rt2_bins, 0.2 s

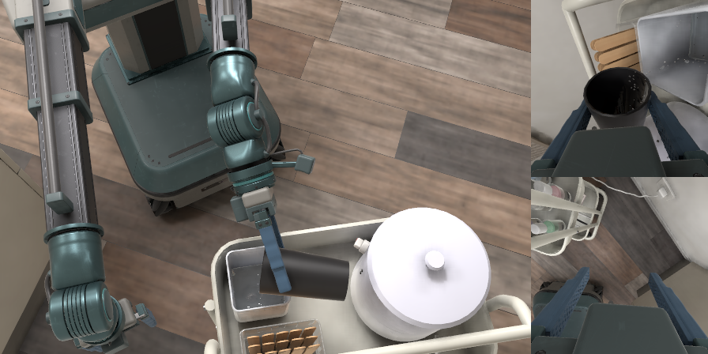R 718 -323 759, 0 0 -100, 0 -100 0, 80. L 770 -59 891, 89 -10 -45, -41 26 -87, 69. Camera 919 -165 1707, -34 17 -92, 44 90 0

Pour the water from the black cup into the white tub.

0 128 128 128 128 128 128 0 128 126 128 134 127 125 54
